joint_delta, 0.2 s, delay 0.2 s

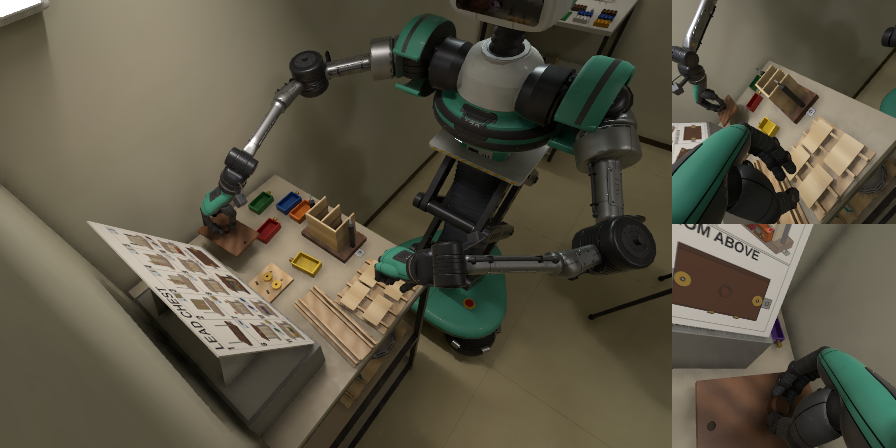R joints 88 54 -91 71 -125 60 -117, 648 -417 897, 0 0 -100, 83 -56 0, 16, tips 16 31 124, 24 61 125, 6 61 125, -10 43 56, -22 41 51. L joints 71 35 -56 84 96 -83 -61, 520 79 964, 9 -1 -100, 21 98 0, 13, tips 15 -33 124, 24 -61 125, 7 -61 125, -10 -40 66, -21 -39 60. Torso joints 259. Base. Camera 862 297 1672, -41 -48 -78, -67 74 -9

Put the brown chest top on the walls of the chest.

R542544492598505558527485t501515496i499493498m500492497r500499500l501499501 L498500499500499502498500t500500500i501499500m500500500r500500500l500500500 T502 B500500500
